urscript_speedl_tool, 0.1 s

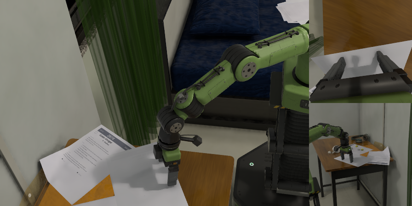R -79 1062 833, -14 99 -4, 26 0 -96, 94. Camera 1832, -8 67 74, 99 11 0

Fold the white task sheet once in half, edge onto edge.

speedl(in_tool([0.008, -0.004, 0.017, 0.00, 0.00, 0.00]), a=5)
rq_move(0)
